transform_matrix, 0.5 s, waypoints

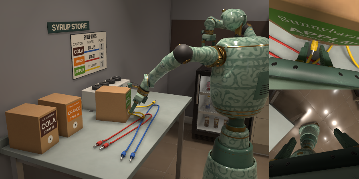R 431 -200 1202, 0 0 -100, 0 -100 0, 110. L 296 627 922, 36 31 -88, 66 -75 0, 30. Base. Camera -873 1468 1460, 77 -57 -28, -59 -81 1
right matrix: 1.000 0.000 -0.002 0.431 0.000 -1.000 -0.001 -0.200 -0.002 0.001 -1.000 1.202; gripper: 0.110
left matrix: 0.662 0.658 0.357 0.296 0.581 -0.753 0.310 0.627 0.473 0.002 -0.881 0.922; gripper: 0.030
base: 0.000 0.000 0.000

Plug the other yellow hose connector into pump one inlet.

right matrix: 1.000 0.000 -0.001 0.430 0.000 -1.000 0.000 -0.200 -0.001 0.000 -1.000 1.202
left matrix: 0.838 0.311 0.449 0.324 0.277 -0.951 0.141 0.554 0.471 0.007 -0.882 0.967
